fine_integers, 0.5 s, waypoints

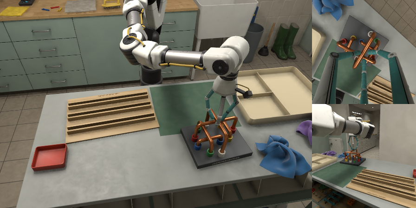R 580 -544 152, 3 -1 -100, -74 -67 -2, 26, tips 0 -18 200, 17 10 199, -17 10 199. Base. Camera 647 -1203 814, -33 65 -69, 89 46 1
57950,-54426,15189,-28713,12662,-493,2589,0,-1848,19956,1716,964,19919,-1698,1033,19926,0,0,0

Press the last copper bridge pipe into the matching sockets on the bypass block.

58308,-54155,15933,-28846,12522,21,888,0,-862,19956,958,575,19917,-953,578,19924,7,-17,-3
